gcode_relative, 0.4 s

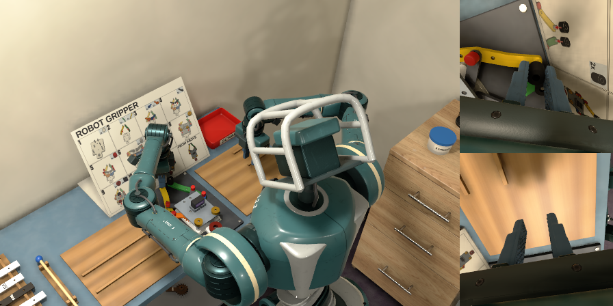R 423 -228 109, 0 0 -100, -100 0 0, 28. L 572 24 53, 0 0 -100, 87 -49 0, 21. Base. Camera -429 694 1386, 51 -49 -71, -67 -74 3

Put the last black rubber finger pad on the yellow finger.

T2 G91 G1 X0.0 Y-0.3 Z-14.1 A0.0 B0.0 C0.0 S11.9
